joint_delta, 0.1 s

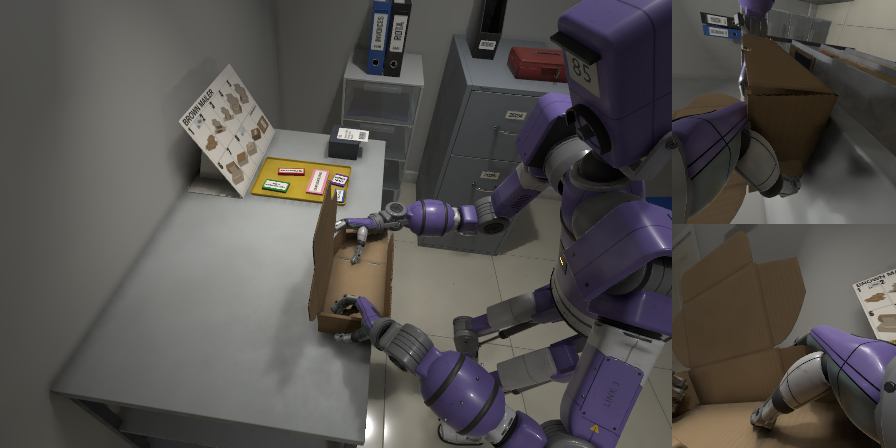R joints 31 12 -7 87 104 -31 -44, 557 -69 30, 38 84 -38, 82 -11 56, 84, tips 29 1 125, 21 99 125, 4 100 125, -13 100 122. L joints 40 46 -27 111 65 -42 -81, 528 161 33, 75 -2 -66, 2 100 0, 42, tips 15 -18 124, 21 -76 126, 4 -76 125, -13 -76 122. Torso joints 422. Base. Camera 519 595 805, 6 -70 -71, -99 -12 4

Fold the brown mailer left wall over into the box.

R498497501489502491482512t485482495i500500500m500500500r500500500 L500504501500503505492499t500499500i500501500m500500500r500500500 T499 B500500500
